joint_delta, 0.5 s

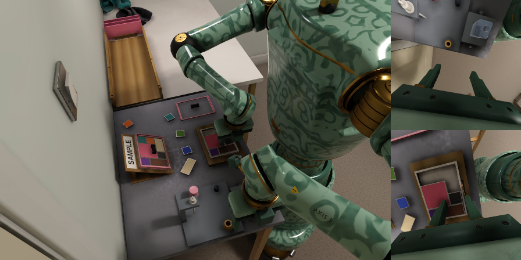R joints 88 5 -99 115 -145 121 -20, 318 -7 36, 0 -21 -98, -100 0 0, 42. L joints 109 74 -100 133 123 -105 2, 381 300 132, 0 0 -100, -100 1 0, 70. Torso joints 248. Base. Camera 547 514 746, -14 -64 -76, -96 27 -5

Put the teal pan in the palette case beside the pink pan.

R516551542528523517528500 L500499500500500500501500 B500500500
